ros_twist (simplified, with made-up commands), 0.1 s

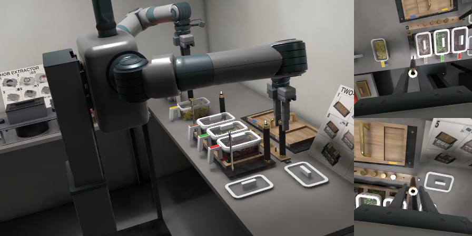R 640 -84 149, 0 0 -100, -1 -100 0, 42. L 411 299 325, 0 1 -100, 0 -100 -1, 26. Base. Camera -117 -1295 820, 25 89 -39, 94 -32 -12

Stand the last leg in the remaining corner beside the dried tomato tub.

right_twist: {linear: {x: -0.007, y: 0.000, z: -0.009}, angular: {x: 0.00, y: 0.00, z: 0.00}}
right_gripper: {position: 0.042}
left_twist: {linear: {x: 0.000, y: 0.000, z: 0.000}, angular: {x: 0.00, y: 0.00, z: 0.00}}
left_gripper: {position: 0.000}
cmd_vel: {linear: {x: 0.000, y: 0.000}, angular: {z: 0.00}}
